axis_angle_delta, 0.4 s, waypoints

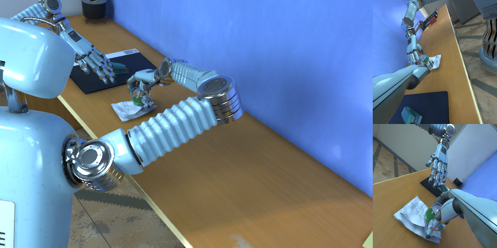R 622 -171 52, 0 0 -100, 71 71 0, 67, tips 16 48 128, 25 129 128, 6 133 128, -11 129 123, -28 129 106. L 690 70 83, 13 22 -97, 25 94 25, 54, tips 57 -140 61, 29 -204 87, 4 -218 91, -19 -206 87, -45 -175 76. Camera -467 -413 750, 81 5 -58, 13 -99 9

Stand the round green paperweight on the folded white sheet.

right position: 0.0 0.0 -2.1; rotation: -0.72 -0.11 0.68 0.2; gripper: 5.2; thumb: 0.0 1.1 0.0; index: -0.1 -1.0 0.0; middle: 0.0 -0.8 0.0; ring: 0.0 -0.3 0.0; little: 0.0 0.0 0.0
left position: 0.0 -0.1 0.0; rotation: -0.10 -0.69 -0.72 0.2; gripper: 5.4; thumb: 0.1 0.0 0.0; index: 0.0 0.0 0.0; middle: 0.0 0.0 0.0; ring: 0.0 0.0 0.0
